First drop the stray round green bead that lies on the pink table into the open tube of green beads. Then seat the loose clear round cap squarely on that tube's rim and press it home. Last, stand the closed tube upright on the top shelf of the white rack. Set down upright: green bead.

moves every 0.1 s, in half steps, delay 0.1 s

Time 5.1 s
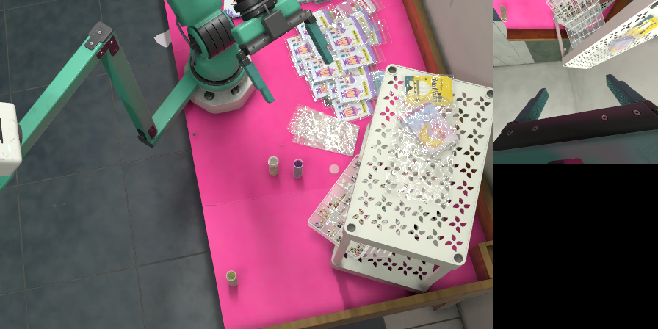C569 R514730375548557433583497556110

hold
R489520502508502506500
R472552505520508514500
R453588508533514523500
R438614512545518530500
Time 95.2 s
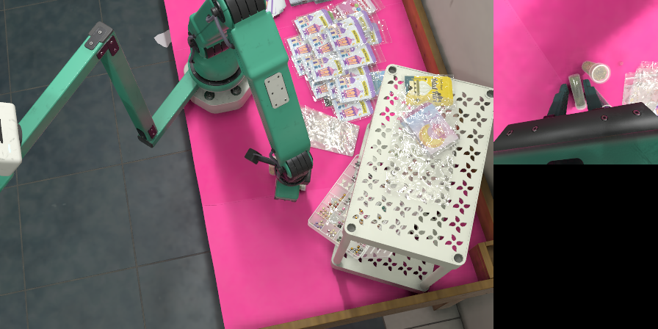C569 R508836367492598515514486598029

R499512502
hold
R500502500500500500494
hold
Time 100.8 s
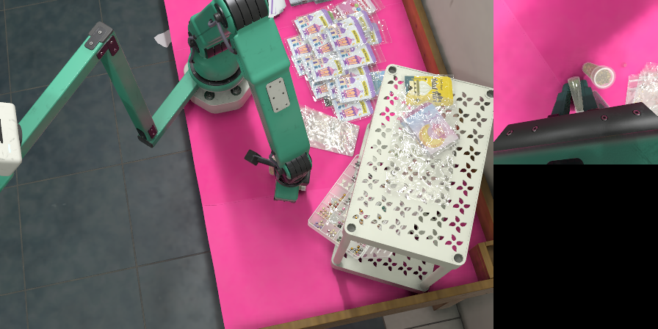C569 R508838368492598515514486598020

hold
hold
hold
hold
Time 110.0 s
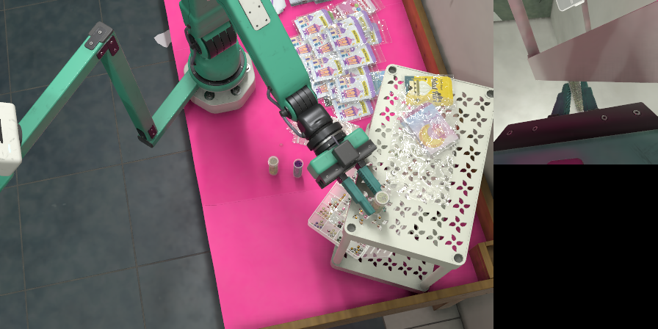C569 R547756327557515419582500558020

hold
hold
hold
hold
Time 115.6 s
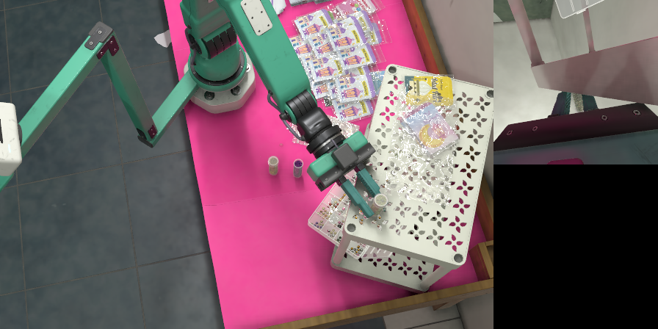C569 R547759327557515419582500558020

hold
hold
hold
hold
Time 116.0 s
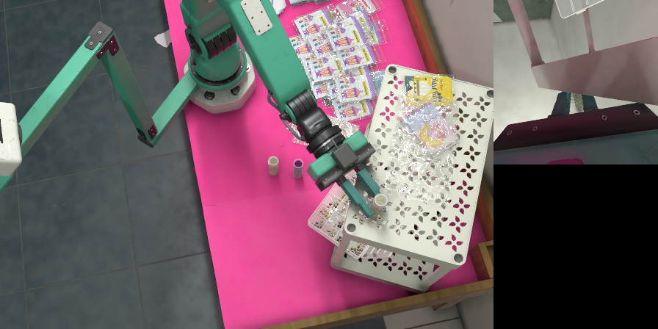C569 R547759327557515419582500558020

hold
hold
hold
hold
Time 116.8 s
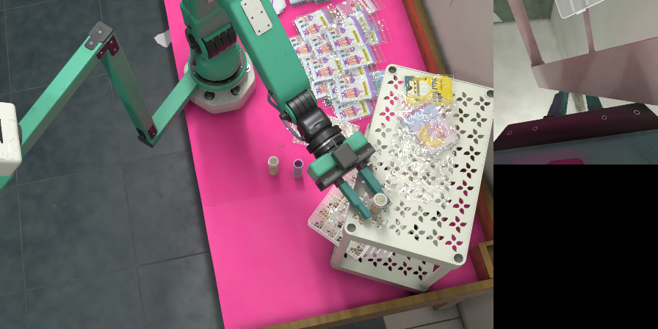C569 R547759327557515419582500558024

hold
hold
hold
hold
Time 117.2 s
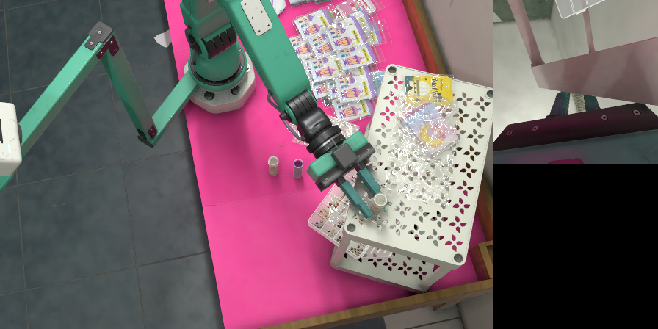C569 R547759327557515419582500558024

hold
hold
hold
hold
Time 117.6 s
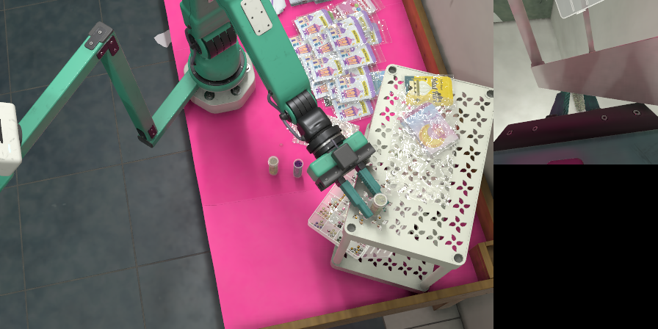C569 R547759327557515419582500558024

hold
hold
hold
hold
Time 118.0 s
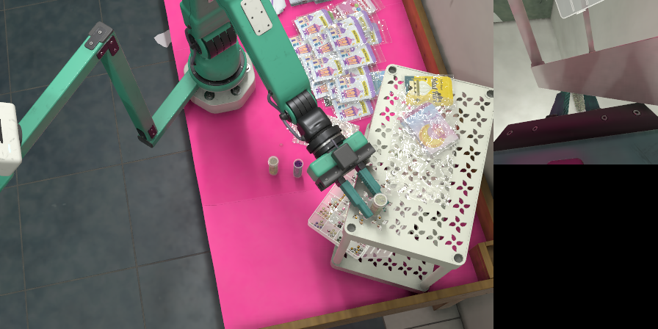C569 R547759327557515419582500558024

hold
hold
hold
hold
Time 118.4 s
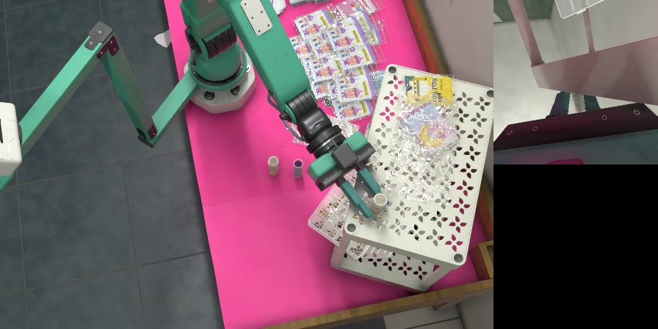C569 R547759327557515419582500558024

hold
hold
hold
hold
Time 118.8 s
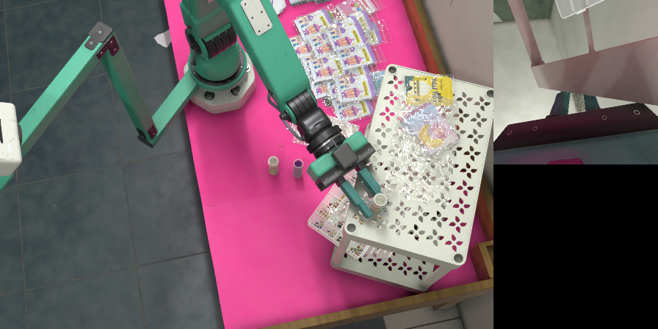C569 R547759327557515419582500558024

hold
hold
hold
hold
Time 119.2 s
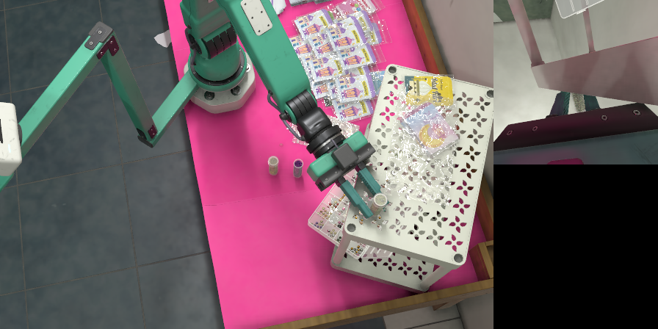C569 R547759327557515419582500558024

hold
hold
hold
hold
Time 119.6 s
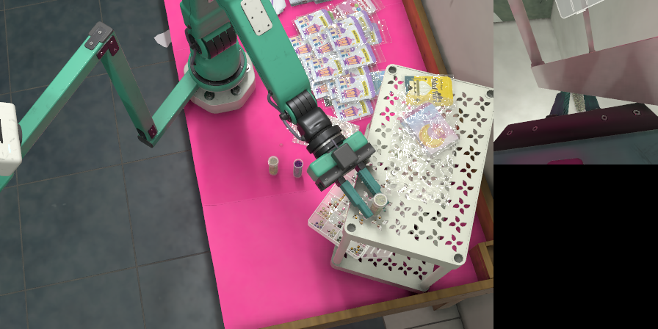C569 R547759327557515419582500558024

hold
hold
hold
hold
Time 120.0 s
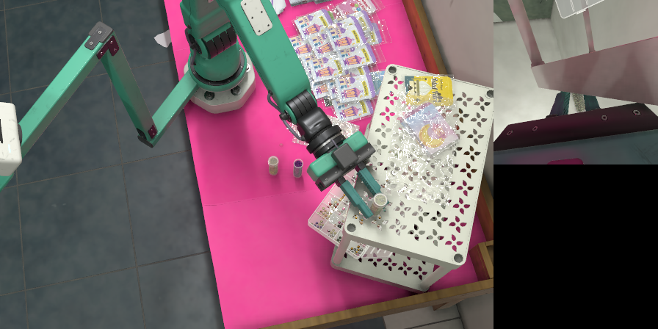C569 R547759327557515419582500558024

hold
hold
hold
hold
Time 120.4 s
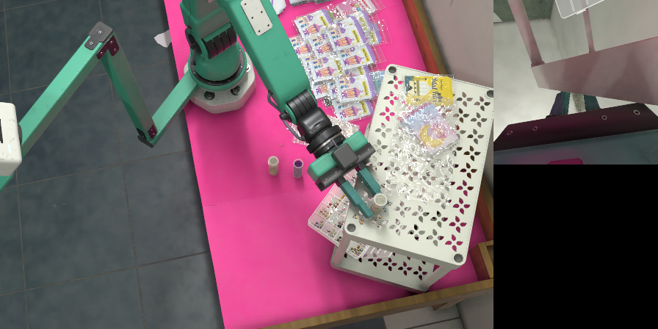C569 R547759327557515419582500558024

hold
hold
hold
hold
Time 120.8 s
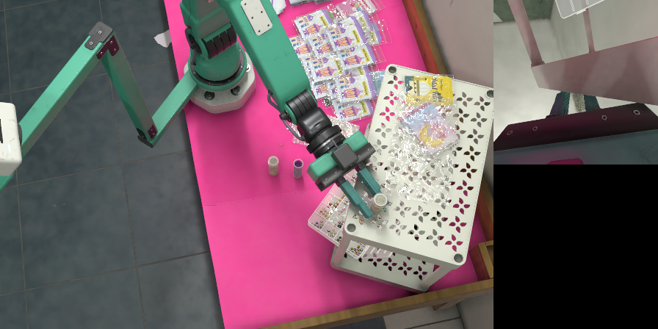C569 R547759327557515419582500558024

hold
hold
hold
hold
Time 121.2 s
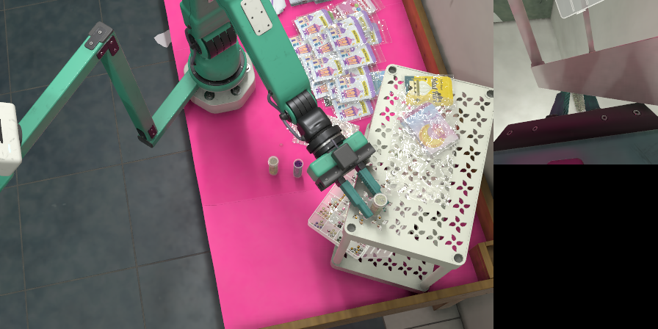C569 R547759327557515419582500558024

hold
hold
hold
hold
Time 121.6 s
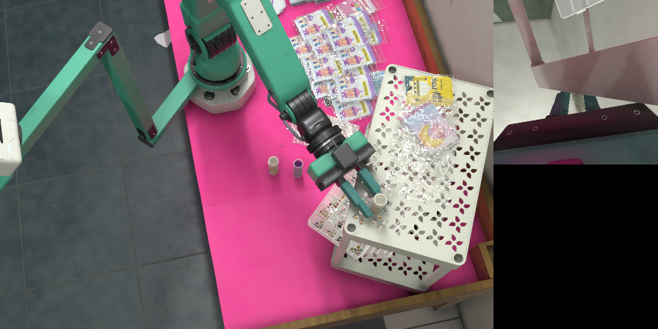C569 R547759327557515419582500558024

hold
hold
hold
hold
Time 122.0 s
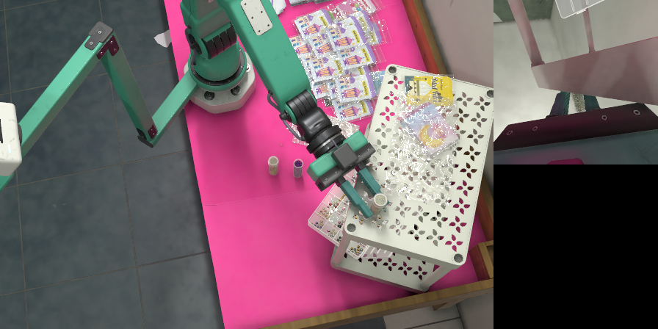C569 R547759327557515419582500558024

hold
hold
hold
hold
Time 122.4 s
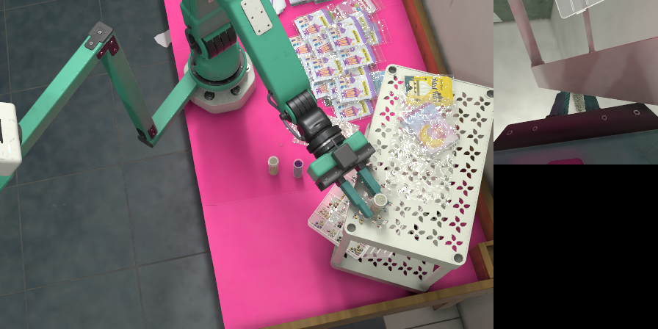C569 R547759327557515419582500558024

hold
hold
hold
hold
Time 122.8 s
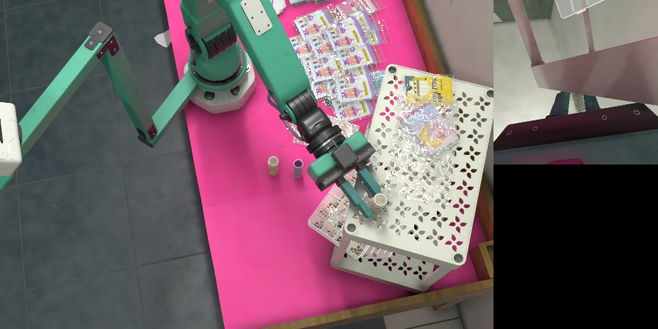C569 R547759327557515419582500558024

hold
hold
hold
hold
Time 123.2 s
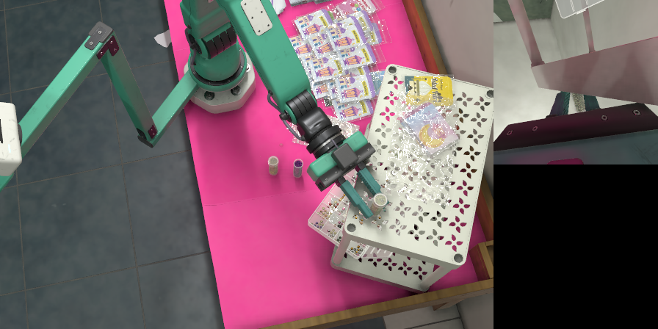C569 R547759327557515419582500558024

hold
hold
hold
hold
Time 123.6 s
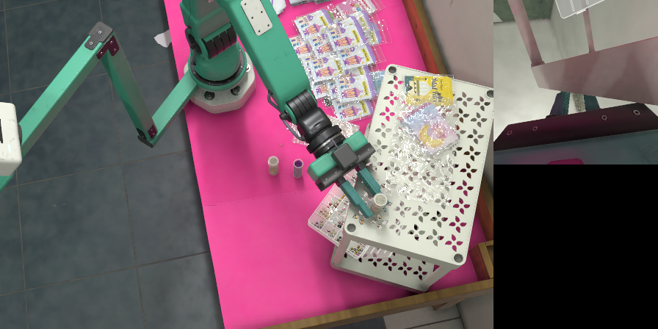C569 R547759327557515419582500558024

hold
hold
hold
hold
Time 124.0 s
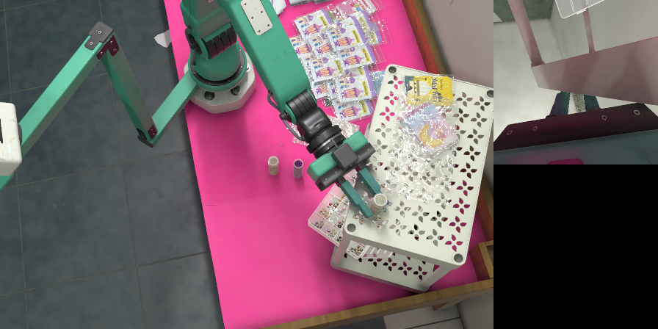C569 R547759327557515419582500558024

hold
hold
hold
hold
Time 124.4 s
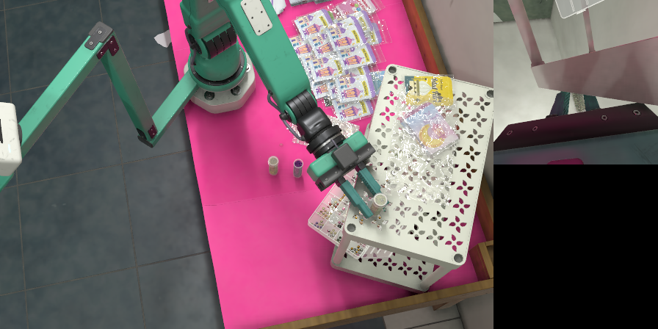C569 R547759327557515419582500558024

hold
R488496516500500500512
R477488533502500501521
R467480547
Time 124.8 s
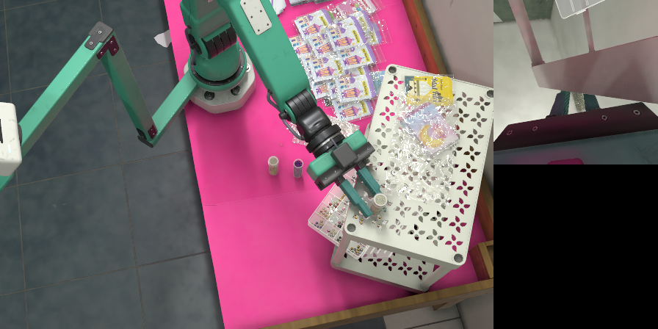C569 R546759328557515419582500558025

R464472551505500503520
R470456542515500510500
R478442531525500517500
R485426521531500522510
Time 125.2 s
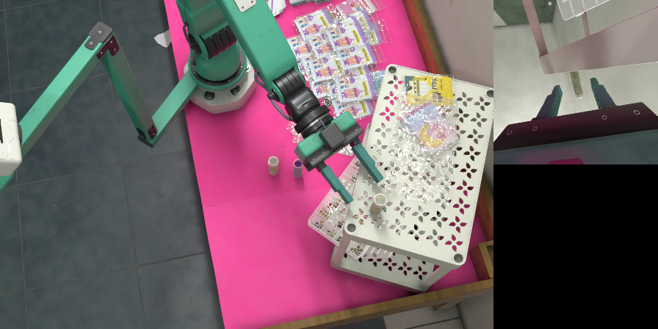C569 R541754336556520420582500558055

R488420516536500525500
R488416516539500528510
R488412516541500529500
R488412516542500530505
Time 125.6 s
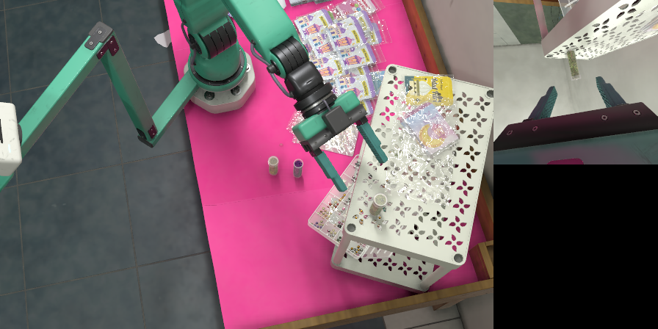C569 R540742338552543426582500558075

R488418516539500528500
R490430515533500523500
R492454511523500516500
hold
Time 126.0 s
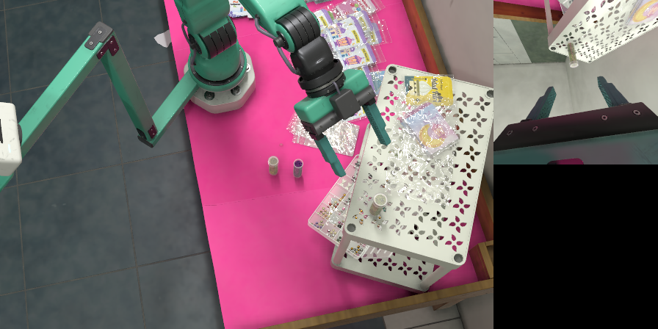C569 R538729341544564437582500558080

hold
R500498500
hold
hold
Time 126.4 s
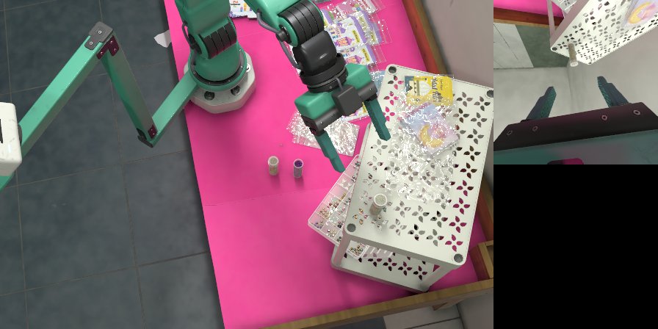C569 R537727341543567439582500558080

hold
hold
hold
hold
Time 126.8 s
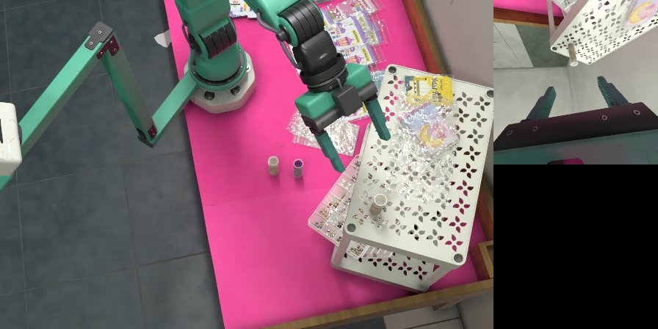C569 R538727341543567439582500558080

hold
hold
hold
hold
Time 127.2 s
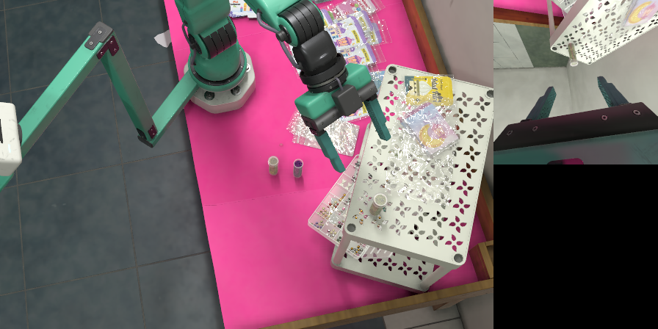C569 R538727341543567439582500558080

hold
hold
hold
hold
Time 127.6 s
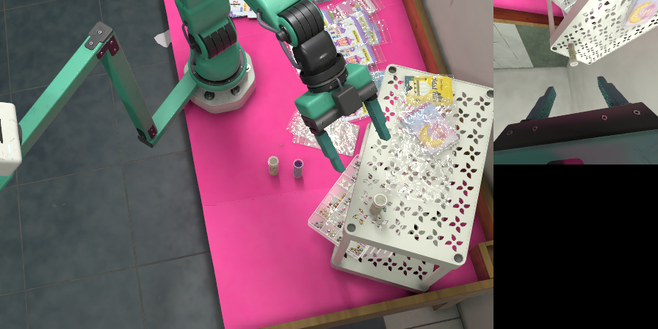C569 R538727341543567439582500558080

hold
hold
hold
hold
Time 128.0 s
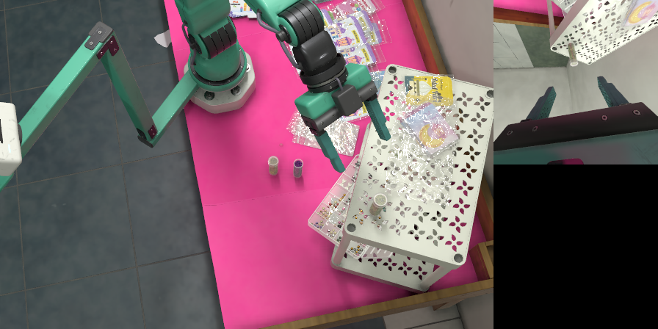C569 R538727341543567439582500558080

hold
hold
hold
hold
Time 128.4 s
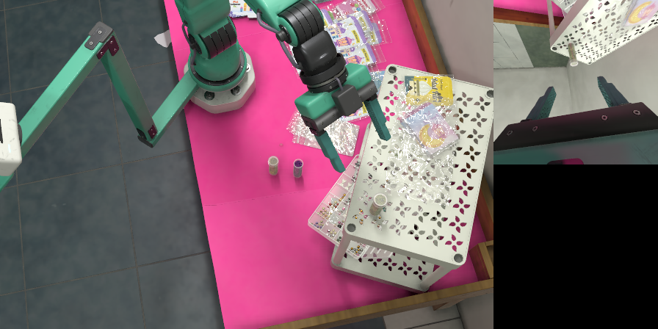C569 R538727341543567439582500558080

hold
hold
hold
hold
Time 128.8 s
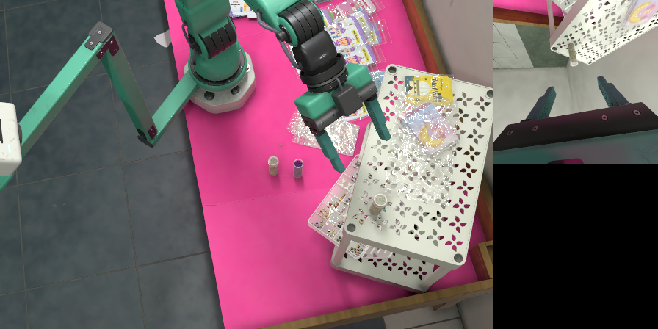C569 R538727341543567439582500558080

hold
hold
hold
hold
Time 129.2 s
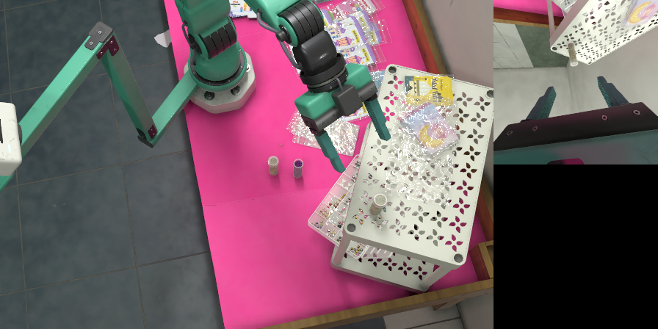C569 R538727341543567439582500558080

hold
hold
hold
hold
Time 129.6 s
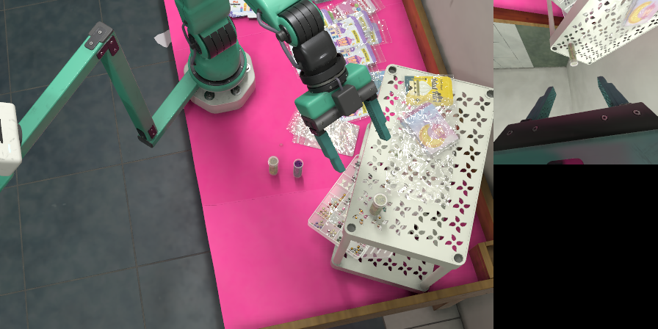C569 R538727341543567439582500558080

hold
hold
hold
hold
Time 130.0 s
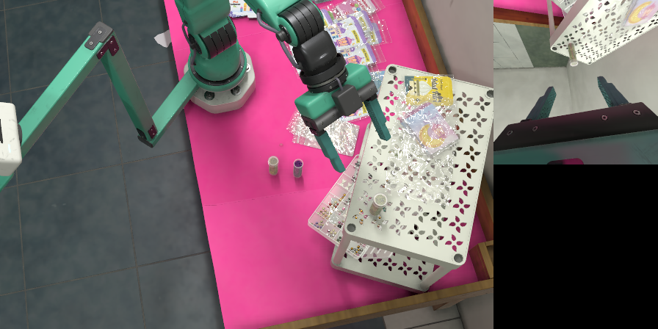C569 R538727341543567439582500558080

hold
hold
hold
hold
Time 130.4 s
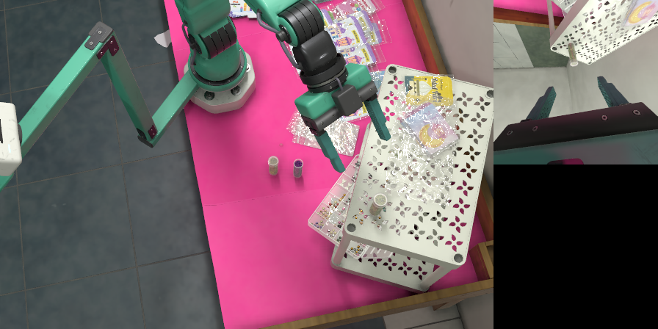C569 R538727341543567439582500558080

hold
hold
hold
hold
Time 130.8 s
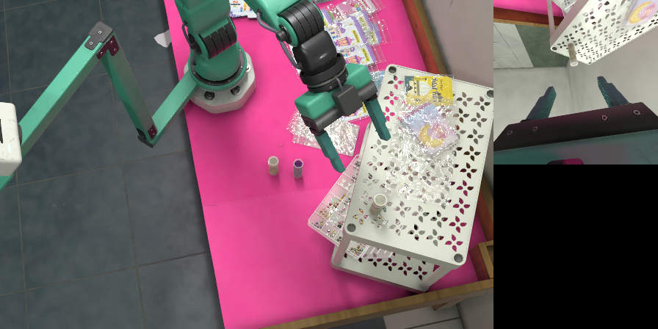C569 R538727341543567439582500558080

hold
hold
hold
hold
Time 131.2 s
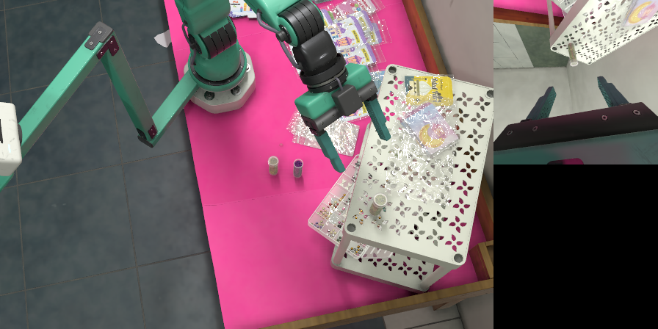C569 R538727341543567439582500558080

hold
hold
hold
hold
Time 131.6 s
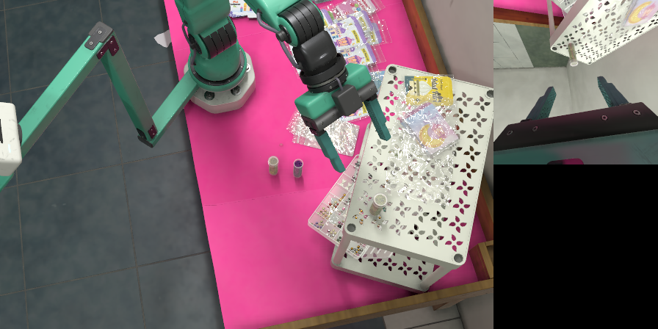C569 R538727341543567439582500558080

hold
hold
hold
hold
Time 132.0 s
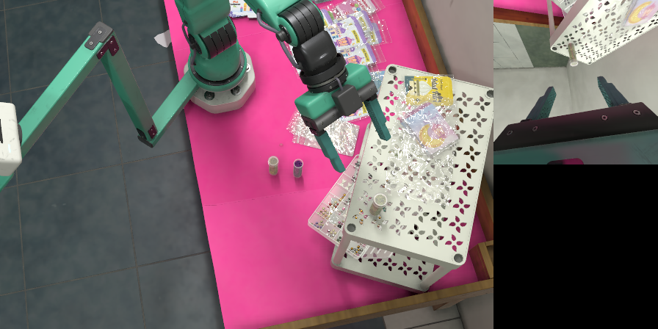C569 R538727341543567439582500558080

hold
hold
hold
hold
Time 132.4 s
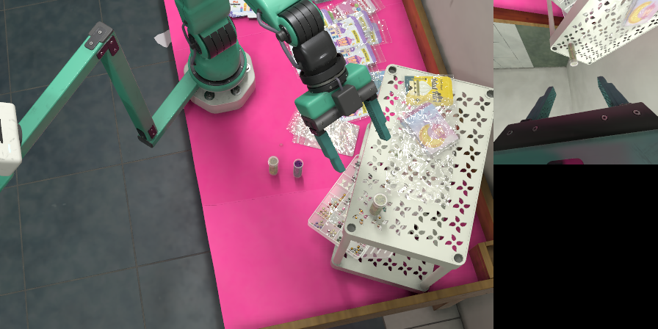C569 R538727341543567439582500558080

hold
hold
hold
hold
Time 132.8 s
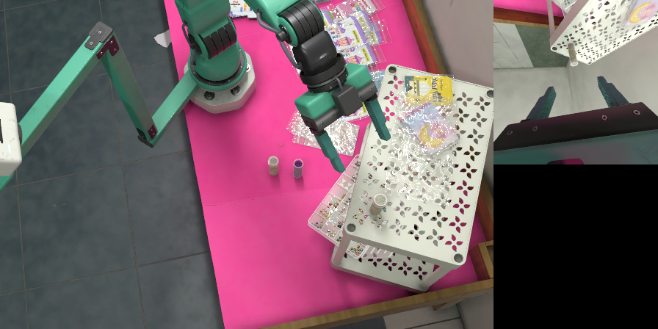C569 R538727341543567439582500558080

hold
hold
hold
hold
